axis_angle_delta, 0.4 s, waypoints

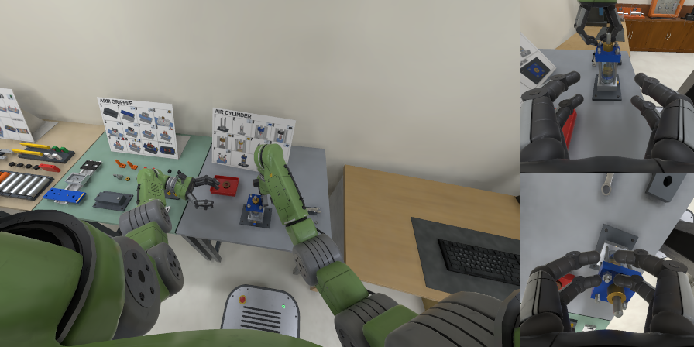R 488 41 148, 0 0 -100, -93 -36 0, 15, tips 18 -15 131, 18 16 130, -18 16 131, -18 -16 131. L 461 259 160, 0 -97 -26, -100 0 0, 72, tips 18 44 147, 18 -44 147, -18 -43 147, -18 44 146. Base. Camera 106 13 843, 58 8 -81, 14 -99 0

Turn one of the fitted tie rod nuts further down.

right position: 1.0 0.9 0.0; rotation: 0.00 0.00 1.00 43.2; thumb: 0.0 0.0 0.0; index: 0.0 0.0 0.0; middle: 0.0 0.0 0.0; ring: 0.0 0.0 -0.1
left position: 0.0 0.0 0.0; gripper: 7.2; thumb: 0.0 0.0 0.0; index: 0.0 0.0 0.0; middle: 0.0 0.0 0.0; ring: 0.0 0.0 0.1
base: 0.0 0.0 0.0
